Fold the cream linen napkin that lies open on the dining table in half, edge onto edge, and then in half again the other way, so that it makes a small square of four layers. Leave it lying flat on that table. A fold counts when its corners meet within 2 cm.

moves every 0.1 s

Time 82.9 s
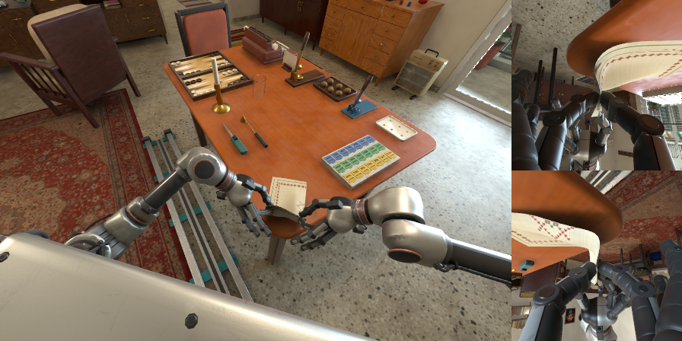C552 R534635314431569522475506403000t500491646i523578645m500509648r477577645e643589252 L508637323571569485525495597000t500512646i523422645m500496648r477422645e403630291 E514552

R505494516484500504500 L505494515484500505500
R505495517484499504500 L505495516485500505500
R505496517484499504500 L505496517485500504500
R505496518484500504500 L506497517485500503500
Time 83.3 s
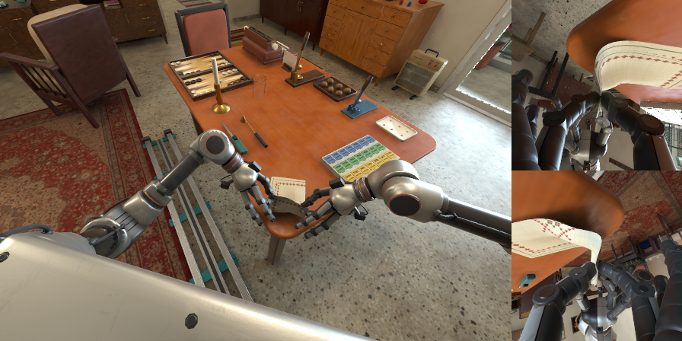C552 R536633321427568505476481405000t500491646i523578645m500509648r477577645e642583261 L510634329566568468525520595000t500512646i523422645m500496648r477422645e411628301 E514552

R506498518484500503500 L506498518485499504500
R506498518485500503500 L506498517486500504500
R505500517485500504500 L505499517486500504500
R505501518485500504500 L505501517486500504500
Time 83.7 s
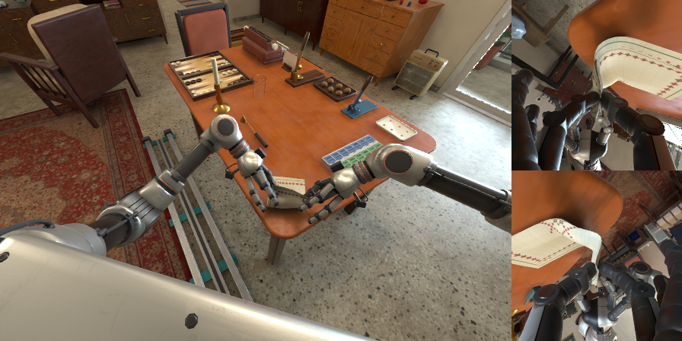C552 R539632329423563490477458412000t500491646i523578645m500509648r477577645e637583269 L512633337562563453523542588000t500512646i523422645m500496648r477422645e420624309 E514552

R505502518485500504500 L506502517485500504500
R505503519485500503500 L505503517485499504500
R506504518486500503500 L505504517486499504500e515486517
R505505517488500503500 L505505517488500503500e515485517
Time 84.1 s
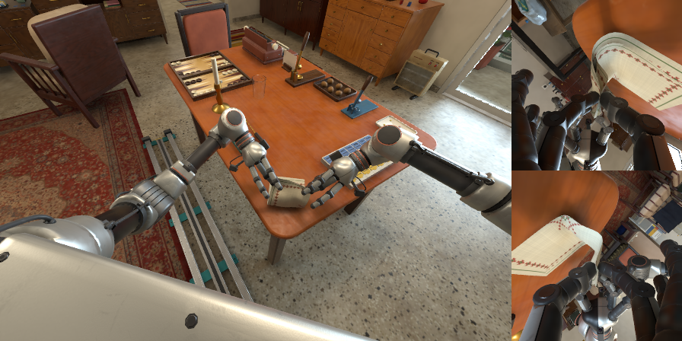C552 R541633337420555476481438424000t500491646i523578645m500509648r477577645e629585277 L515635344559554440520563576000t500512646i523422645m500496648r477422645e428620316 E514552

R505506516491500502500 L505505516491500503500
R504506514495500501500 L504505513
R503504511 L503504510
R502503507 L502503507
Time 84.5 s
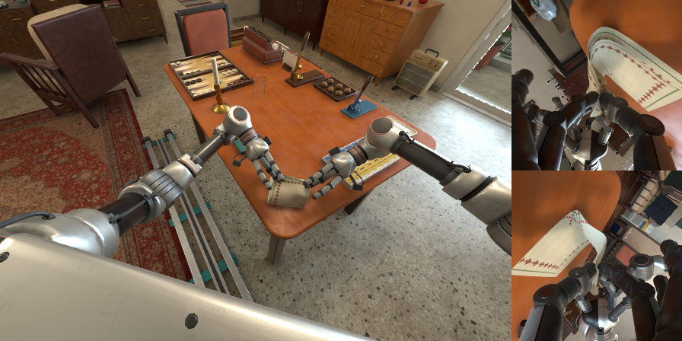C552 R543636343418550471482431430000t500491646i523578645m500509648r477577645e623587283 L516637350557550435518569570000t500512646i523422645m500496648r477422645e434615321 E514552

R502502504 L502502504
R501501502
hold
hold
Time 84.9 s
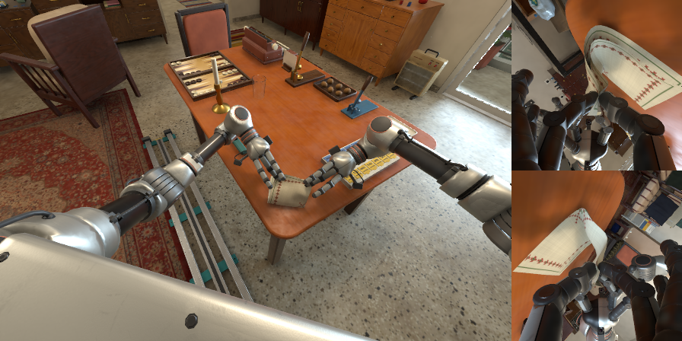C552 R543636344419550471482431430000t500491646i523578645m500509648r477577645e622587283 L517637351557551436518569570000t500512646i523422645m500496648r477422645e435615322 E514552

hold
hold
hold
hold
hold
